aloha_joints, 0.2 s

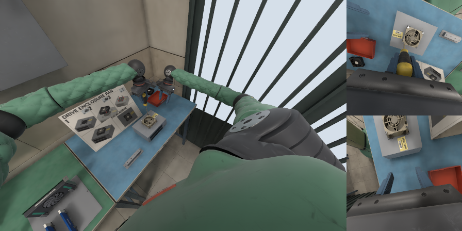R joints 26 56 -28 104 85 -94 -76, 684 -402 163, -12 41 -91, 96 28 0, 60. L joints 81 5 -89 94 81 -90 -70, 670 -248 262, 0 0 -100, -37 93 0, 29. Torso joints 875. Base. Head -38 50. Camera 126 -55 769, 50 -39 -77, -62 -79 0
[1.412, 0.095, -1.557, 1.635, 1.407, -1.570, -1.221, 0.26, 0.462, 0.971, -0.483, 1.812, 1.485, -1.639, -1.332, 0.54, 0.875, 0.000, 0.000, 0.000, -0.664, 0.872]

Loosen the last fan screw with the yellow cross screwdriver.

[1.415, 0.091, -1.561, 1.630, 1.409, -1.565, -1.345, 0.00, 0.462, 0.971, -0.483, 1.813, 1.485, -1.639, -1.331, 0.54, 0.875, 0.000, 0.000, 0.000, -0.664, 0.872]
